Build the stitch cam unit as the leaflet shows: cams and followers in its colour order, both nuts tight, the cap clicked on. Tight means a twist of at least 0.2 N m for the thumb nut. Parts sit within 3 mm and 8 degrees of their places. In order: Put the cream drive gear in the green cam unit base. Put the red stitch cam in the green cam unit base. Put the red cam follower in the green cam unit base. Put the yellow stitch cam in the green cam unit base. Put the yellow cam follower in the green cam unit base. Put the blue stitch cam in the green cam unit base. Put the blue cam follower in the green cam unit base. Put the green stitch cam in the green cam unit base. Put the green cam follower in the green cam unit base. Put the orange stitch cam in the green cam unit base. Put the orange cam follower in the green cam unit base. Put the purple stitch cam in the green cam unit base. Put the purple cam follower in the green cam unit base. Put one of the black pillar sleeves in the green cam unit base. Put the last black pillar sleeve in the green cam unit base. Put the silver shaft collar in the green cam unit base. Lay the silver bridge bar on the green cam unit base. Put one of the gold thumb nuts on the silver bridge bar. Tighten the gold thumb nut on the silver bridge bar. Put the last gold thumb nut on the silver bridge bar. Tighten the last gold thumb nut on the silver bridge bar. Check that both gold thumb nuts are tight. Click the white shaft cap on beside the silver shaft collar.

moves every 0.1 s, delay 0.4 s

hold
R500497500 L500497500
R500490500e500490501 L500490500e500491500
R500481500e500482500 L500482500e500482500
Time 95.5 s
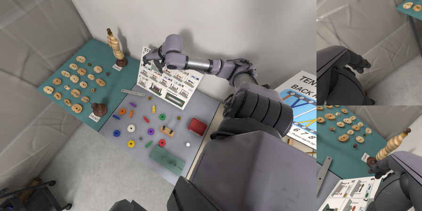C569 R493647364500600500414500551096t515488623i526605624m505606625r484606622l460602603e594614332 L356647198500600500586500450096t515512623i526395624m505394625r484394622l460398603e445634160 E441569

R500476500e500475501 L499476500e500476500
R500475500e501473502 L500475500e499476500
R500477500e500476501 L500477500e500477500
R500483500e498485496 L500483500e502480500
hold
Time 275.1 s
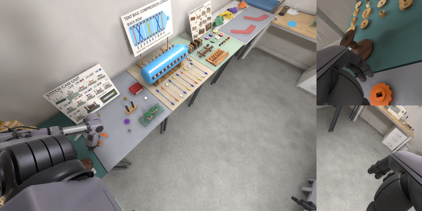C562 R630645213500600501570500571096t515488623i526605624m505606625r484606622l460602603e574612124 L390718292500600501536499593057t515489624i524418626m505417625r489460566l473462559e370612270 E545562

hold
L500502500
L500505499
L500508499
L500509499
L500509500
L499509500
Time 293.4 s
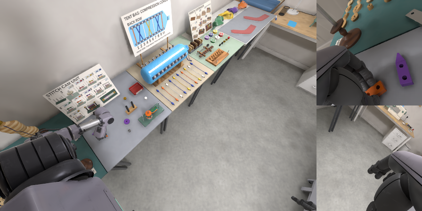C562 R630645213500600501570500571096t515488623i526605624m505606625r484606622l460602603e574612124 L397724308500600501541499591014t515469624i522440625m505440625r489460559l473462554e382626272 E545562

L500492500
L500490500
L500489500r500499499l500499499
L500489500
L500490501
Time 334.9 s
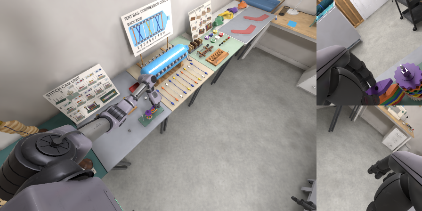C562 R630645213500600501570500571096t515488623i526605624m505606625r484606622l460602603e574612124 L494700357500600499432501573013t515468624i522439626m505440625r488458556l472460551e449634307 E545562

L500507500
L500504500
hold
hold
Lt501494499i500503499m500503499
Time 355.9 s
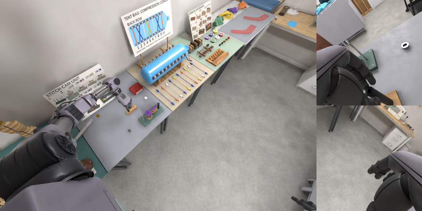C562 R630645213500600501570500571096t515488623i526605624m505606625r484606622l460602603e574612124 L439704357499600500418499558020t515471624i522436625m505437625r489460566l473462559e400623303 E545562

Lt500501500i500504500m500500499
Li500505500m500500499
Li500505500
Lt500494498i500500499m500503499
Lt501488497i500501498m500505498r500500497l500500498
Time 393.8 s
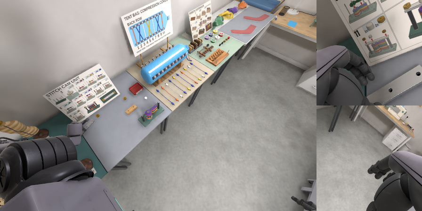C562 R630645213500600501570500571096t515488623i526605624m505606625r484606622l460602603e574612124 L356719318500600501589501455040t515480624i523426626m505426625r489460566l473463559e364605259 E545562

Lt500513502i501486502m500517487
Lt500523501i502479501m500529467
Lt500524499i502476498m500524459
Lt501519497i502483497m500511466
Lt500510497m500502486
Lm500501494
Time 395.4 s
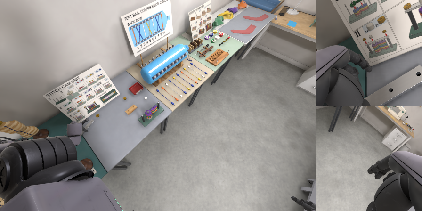C562 R630645213500600501570500571096t515488623i526605624m505606625r484606622l460602603e574612124 L356719318500600501589500455051t515497623i525406626m505456574r489460566l473463559e364605259 E545562

Lt500497498i499509493
Lt500497499i500504497
Lt500497500i500503499
Lt500496500
Lt500499500i500501500
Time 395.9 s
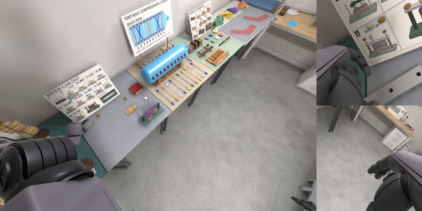C562 R630645213500600501570500571096t515488623i526605624m505606625r484606622l460602603e574612124 L356719318500600501589500455027t515482608i523425610m505456574r489460566l473463559e364605259 E545562

Lt500499500i500502500
Lt501497499i500505499m500500498r500499498l500499498
Lt500501500i500500501m500501500r500499500l500500501
Li500498501m500500501r500500501l500500501
L500502499500499500500
L500504498500496500500i500499500
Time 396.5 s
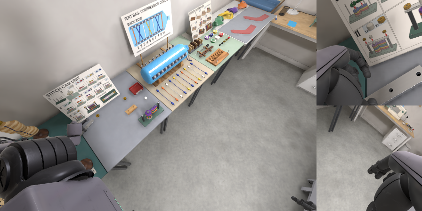C562 R630645213500600501570500571096t515488623i526605624m505606625r484606622l460602603e574612124 L356719318500600501589500455021t515478608i523428609m505456574r489460566l473463559e364605259 E545562

L500506497500494500500
L500507497500492501500
L501508498500492501500
L502509498500493501500
L501510498
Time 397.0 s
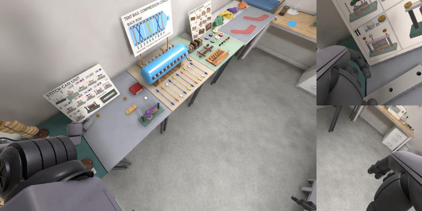C562 R630645213500600501570500571096t515488623i526605624m505606625r484606622l460602603e574612124 L356720317500600501590500456022t515479608i523428610m505456574r489460566l473462560e365606259 E545562

L500510499
L499509500
L500508501
L500507501
L500506501
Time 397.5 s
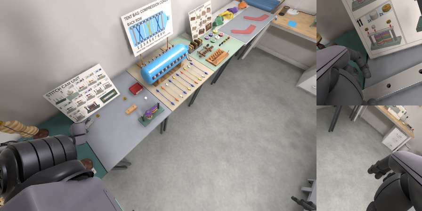C562 R630645213500600501570500571096t515488623i526605624m505606625r484606622l460602603e574612124 L356724316499600501594501467022t515479608i523428610m505456574r489460566l473462560e368612257 E545562

hold
hold
hold
hold
Lt500498500i500502500
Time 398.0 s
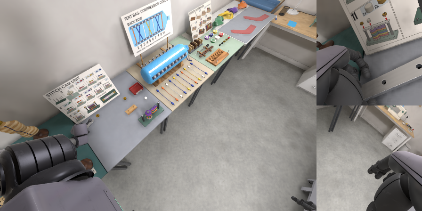C562 R630645213500600501570500571096t515488623i526605624m505606625r484606622l460602603e574612124 L356728316499600500594501467022t515479608i523428610m505456574r489460566l473462560e372617256 E545562

Lt500495500i500505500
hold
Li500505500
Li500505500
Lt500499500i500505500
Lt500498500i500505500
Lt500501500i500501499
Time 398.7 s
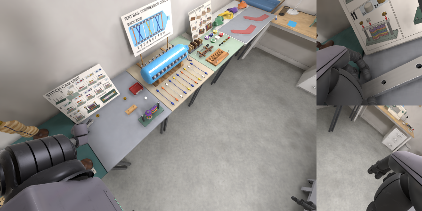C562 R630645213500600501570500571096t515488623i526605624m505606625r484606622l460602603e574612124 L356728316499600501594502467017t515476608i523432610m505456574r489460566l473462560e372617256 E545562

Lt500498499i500503498m500500498r500500498l500500499
Lt501495498i500505497m500500497r500500497l500500497
Lt501494498m500500497r500500497
Lt501493498i500507497m500500497r500500497l500500497
Lm500500497r500500497l500500498
Lm500500497r500500497l500500498
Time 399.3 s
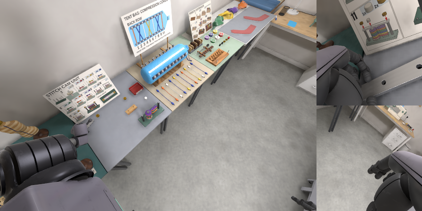C562 R630645213500600501570500571096t515488623i526605624m505606625r484606622l460602603e574612124 L356728316499600501594502467013t515475608i522437610m505456574r489460566l473462559e371617256 E545562

Lm500500497r500500497l500500498
Lm500500497r500499497l500499498
hold
L500500500m500500497r500499498l500499498
hold
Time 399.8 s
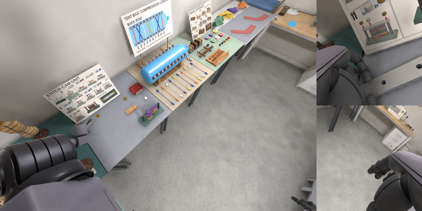C562 R630645213500600501570500571096t515488623i526605624m505606625r484606622l460602603e574612124 L356728316499600501594502467011t516473608i522437609m505456568r489460560l473462555e372617256 E545562

hold
L500498500m500499498r500499499l500499499
L500496500
L500495500
L500495500
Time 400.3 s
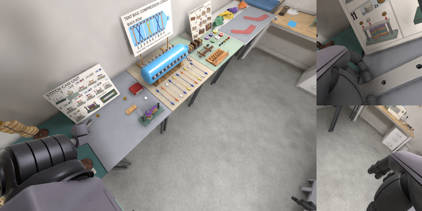C562 R630645213500600501570500571096t515488623i526605624m505606625r484606622l460602603e574612124 L356728316499600501594502467011t516473608i522437609m505456565r488459557l473461552e372617256 E545562

L500495499
L500495500
L500496500
hold
hold
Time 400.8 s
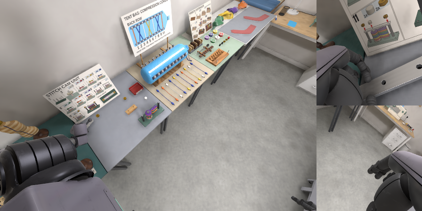C562 R630645213500600501570500571096t515488623i526605624m505606625r484606622l460602603e574612124 L356726316498600501594502467012t515473608i522437609m505455563r488458556l472460551e370615257 E545562

hold
L501498500
L502495501
L503491502
L505490502
L508490502
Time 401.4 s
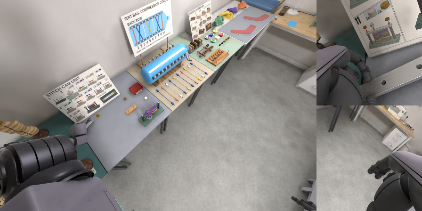C562 R630645213500600501570500571096t515488623i526605624m505606625r484606622l460602603e574612124 L356725316499600501594502467012t515473608i522437609m505455563r488458556l472460551e369614257 E545562

L510492503
L511495504500501499500
L512497504500502500500
L512498504500502500500
L513499504500502500500
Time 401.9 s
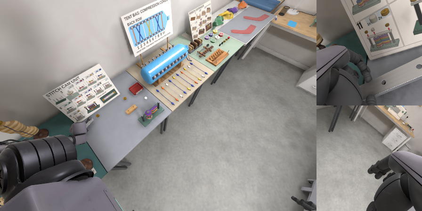C562 R630645213500600501570500571096t515488623i526605624m505606625r484606622l460602603e574612124 L358721317498600501594502467012t515473608i522437609m505455563r488458556l472460551e367610259 E545562

L513499504500502500500
L513499503
L510499503500501500500
L507499502500501500500
L504499502
